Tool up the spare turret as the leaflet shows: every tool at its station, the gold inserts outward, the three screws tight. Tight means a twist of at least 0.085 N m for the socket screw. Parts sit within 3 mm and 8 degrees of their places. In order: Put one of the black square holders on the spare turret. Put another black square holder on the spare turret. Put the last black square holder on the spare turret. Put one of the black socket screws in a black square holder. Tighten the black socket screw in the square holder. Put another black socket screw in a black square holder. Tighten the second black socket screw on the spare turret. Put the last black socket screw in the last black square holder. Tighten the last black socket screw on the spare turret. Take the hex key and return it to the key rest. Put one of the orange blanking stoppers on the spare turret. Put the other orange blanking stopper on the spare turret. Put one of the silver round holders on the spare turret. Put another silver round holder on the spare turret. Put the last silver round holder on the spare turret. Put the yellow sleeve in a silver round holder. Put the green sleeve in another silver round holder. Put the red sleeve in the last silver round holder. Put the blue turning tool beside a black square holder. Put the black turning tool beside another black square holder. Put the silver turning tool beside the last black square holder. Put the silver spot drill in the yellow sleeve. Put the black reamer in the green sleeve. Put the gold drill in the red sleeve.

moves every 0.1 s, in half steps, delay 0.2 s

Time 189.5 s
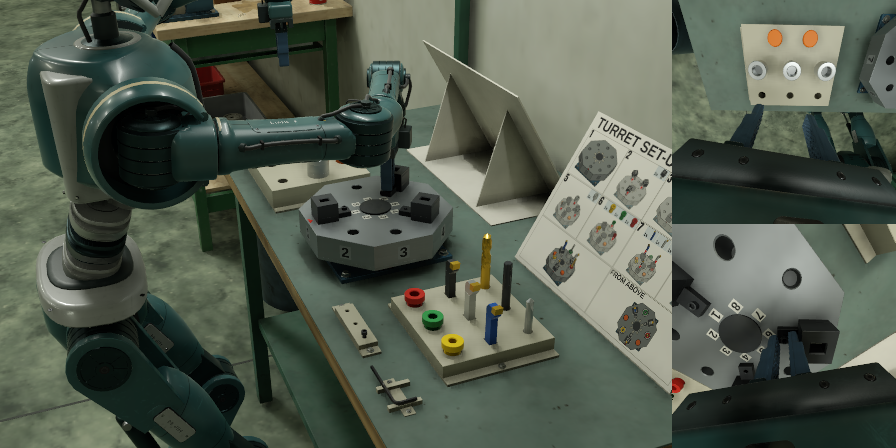C528 R517677612500600500511500599013e505620538 L465634681500600500513500401054e396603697

R499500501501430501500
R500500500500462500500
R500500500500488500500
hold
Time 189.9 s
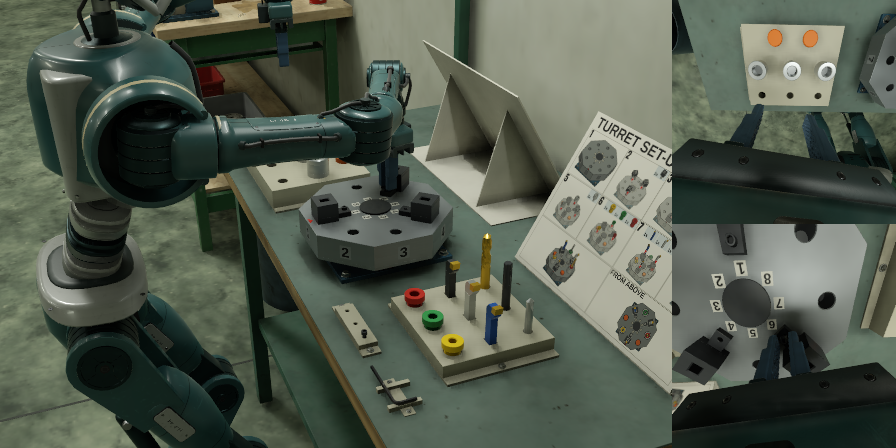C528 R517677613500600500445500584013e505619539 L465634681500600500513500401054e396603697

hold
R501500499500526500486
R501500499500556500500e501496499
R500500500500584500500
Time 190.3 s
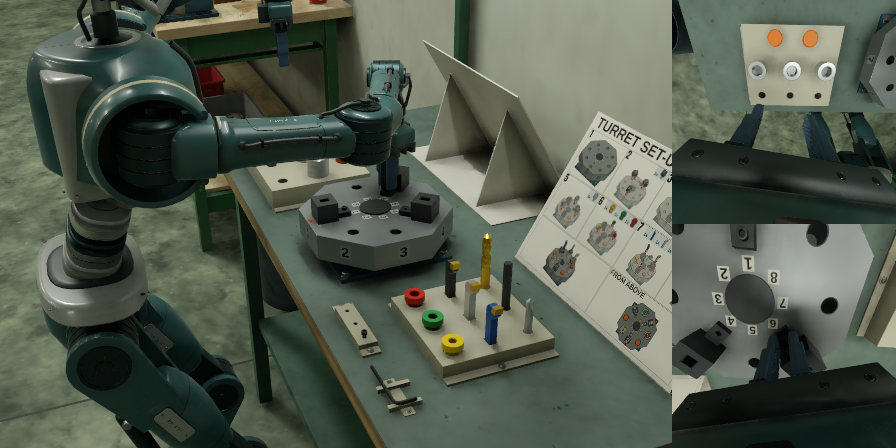C528 R517677613500600500441500581013e505619539 L465634681500600500513500401054e396603697

R500500500500602500500
R500500500500612500500
R500500500500612500500e500500500
R500500500500614500500
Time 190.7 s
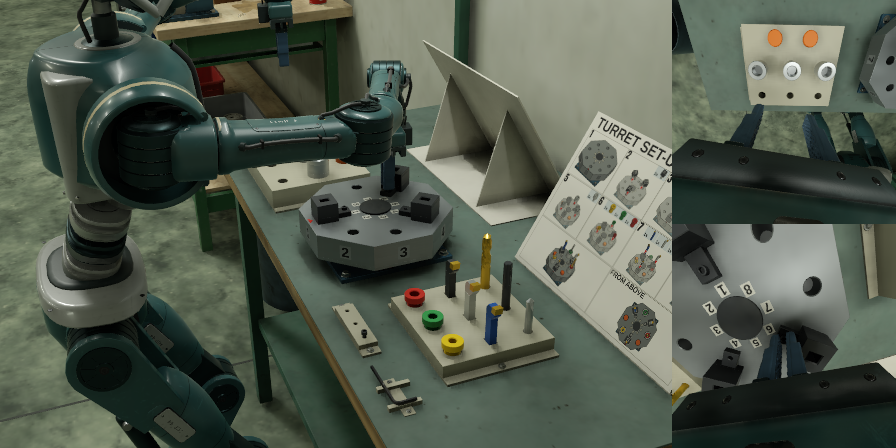C528 R517677613500600500495500600008e505619538 L465634681500600500513500401054e396603697

R500500500500614500500
R500500500500614500500
R500500500500614500500e500502500
R500500500500616500500
